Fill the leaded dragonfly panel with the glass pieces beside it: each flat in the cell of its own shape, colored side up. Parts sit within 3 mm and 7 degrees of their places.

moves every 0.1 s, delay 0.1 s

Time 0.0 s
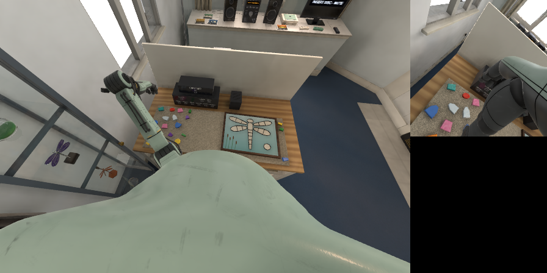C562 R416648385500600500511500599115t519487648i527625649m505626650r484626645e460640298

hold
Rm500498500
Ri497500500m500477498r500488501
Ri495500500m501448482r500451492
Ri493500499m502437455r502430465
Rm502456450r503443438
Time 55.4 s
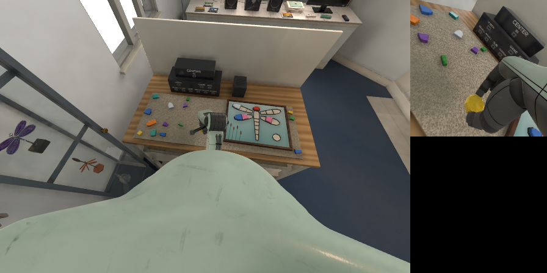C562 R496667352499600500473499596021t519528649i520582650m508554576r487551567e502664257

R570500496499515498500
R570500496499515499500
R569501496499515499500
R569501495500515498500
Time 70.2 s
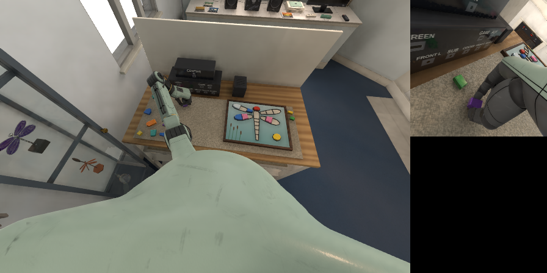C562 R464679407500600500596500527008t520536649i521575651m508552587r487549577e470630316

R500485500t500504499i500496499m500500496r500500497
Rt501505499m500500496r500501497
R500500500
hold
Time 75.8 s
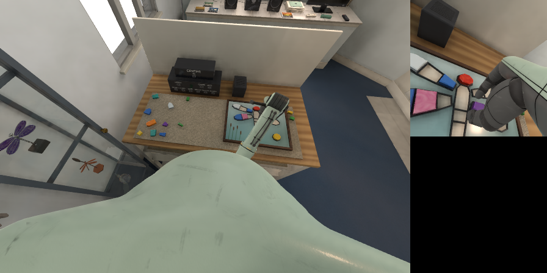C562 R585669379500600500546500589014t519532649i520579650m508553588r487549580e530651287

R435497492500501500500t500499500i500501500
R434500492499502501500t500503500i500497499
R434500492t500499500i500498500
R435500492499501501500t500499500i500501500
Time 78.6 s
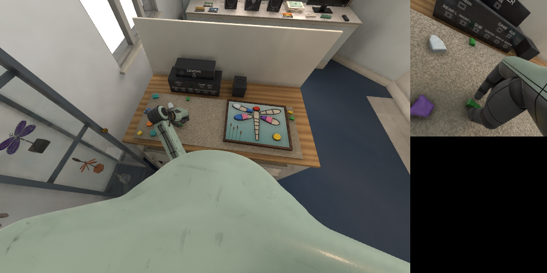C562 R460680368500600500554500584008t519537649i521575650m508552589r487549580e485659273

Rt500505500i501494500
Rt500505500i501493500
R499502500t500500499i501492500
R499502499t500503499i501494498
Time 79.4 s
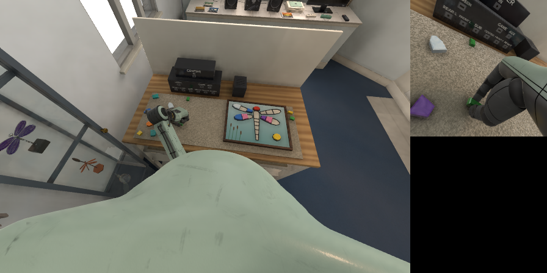C562 R460678368500600500554500584000t519542649i522569650m508552586r487549576e485659273

R500485500m500500496r500500497
R500495500m500500496r500500497
Rm500500496r500501497
Rm500500496r500501497
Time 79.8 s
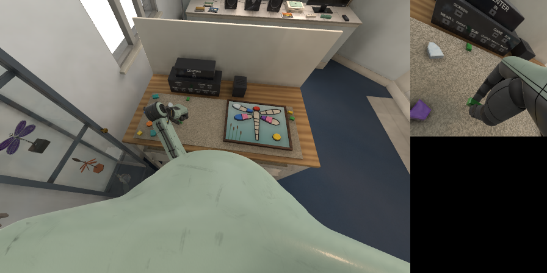C562 R460673368500600500554500584000t519542649i522569650m508552582r487549573e484658275

R501499500
R507494499m500501497r500501497
R517489497500501500500
R535488493500503500500
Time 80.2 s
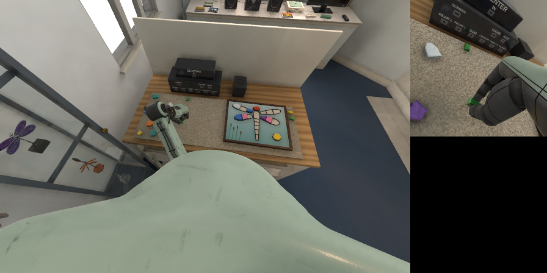C562 R462671368500600500554500584000t519542649i522569650m508553577r487550569e485658275

R552490489500505500500m500501499r499501499
R561494487500508500500
R563497487500510500500
R563500487500512499500
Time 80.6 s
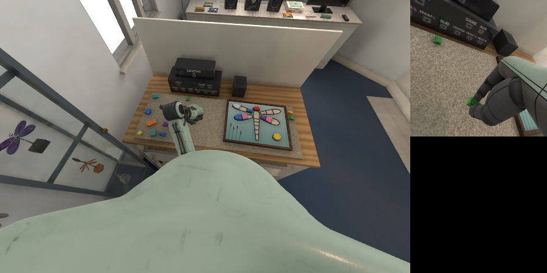C562 R485667363499600500562500579000t519542649i522569650m508554576r486551568e491661272

R563501487499514499500
R564500487499516499500
R564500488500517499500
R564500488500519499500
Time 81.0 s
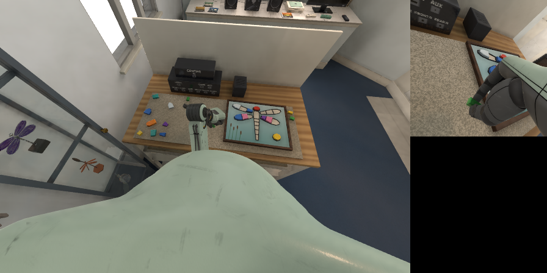C562 R513667357499600500577501563000t519542649i522569650m508554576r486551568e498662267

R564500487500522499500
R564500487500524498500
R564501488499525498500
R564501488499527499500
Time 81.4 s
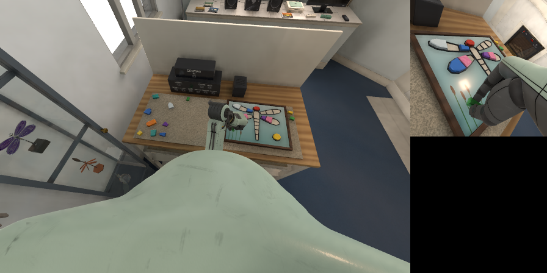C562 R538667352499600501592501539000t519542649i522569650m508554576r486551568e504662268

R564502488500529499500
R560506488500529498500
R552509490499526498500
R535511493499518499500
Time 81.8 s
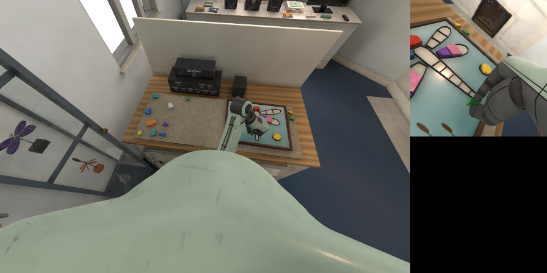C562 R566669347499600501600501498000t519542649i522569650m508554576r486551568e511659276

R519511497500510499500
R507507499500505498500
hold
hold
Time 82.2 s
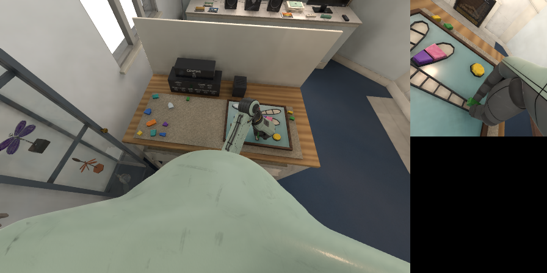C562 R576673345500600500598500479000t519542649i522569650m508554576r486551568e515658279

hold
R501503500500499500500
R501507499
R500508499
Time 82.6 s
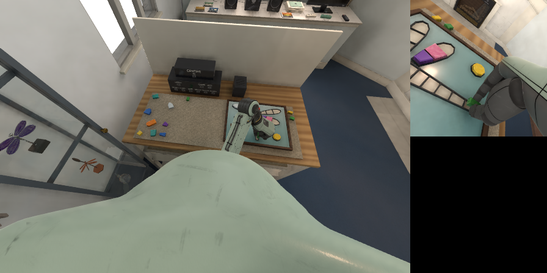C562 R576673345500600500598500480000t519542649i522569650m508554576r486551568e515658278

R500507499
R500506500
R500504500
R500502500
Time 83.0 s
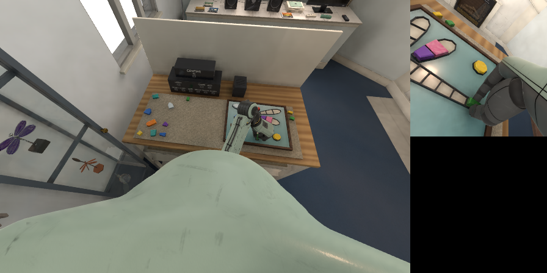C562 R576677345500600500598500480000t519542649i522569650m508554576r486551568e514658277

R500502500t502508498i501493498
R500501500t501503499i501498499
Rt500499500i500501500
hold
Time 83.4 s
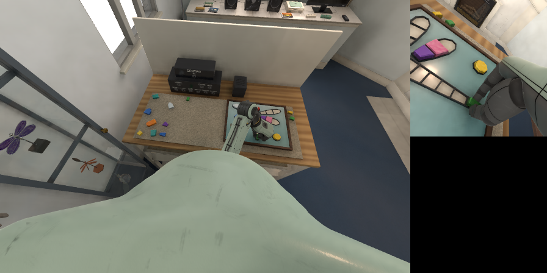C562 R576677345500600500598500480001t520542649i522570650m508554576r486551568e514659276

Rt500499500
R500500500t500499500i500501500
Rt500497500i499503500
Rt500496500i499504500
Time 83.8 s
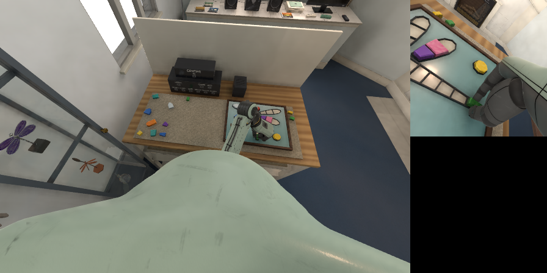C562 R576677345500600500598500480004t519540649i522571650m508554576r486551568e514659277

Rt500498500i499504500
R500498500
R500491500
R499484500500499500500m500500502r500499504
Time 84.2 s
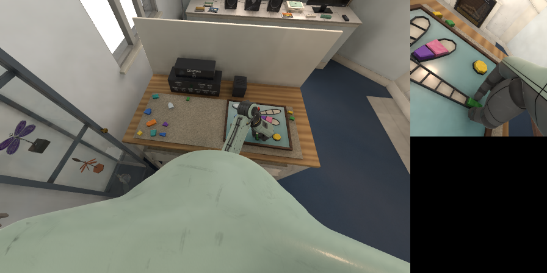C562 R576677345500600500598500480008t519537649i521575650m508554576r486551568e514659277

R492483500500495500500i500499500m500500505r500499506
R482485500500489500500t500499500i500501500m500497507r501499506
R462488500500479500500t500496500i499504500m500499508r501499506
R444490501500469500500t500494500i499505500m499501505r500499505
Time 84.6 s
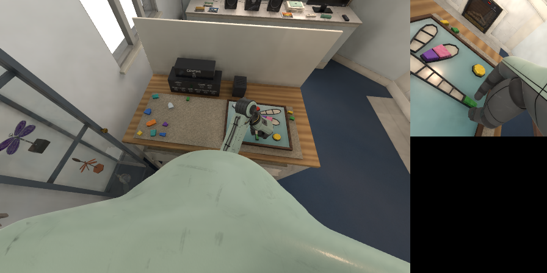C562 R570669345500600500600500493008t519537649i521576650m508552582r486550574e513659277

R435494500500465500500m499501505r500499504
R432497500500465501500m500500503r500499503
R432500500500467501500
R432501501500469501500m500500502
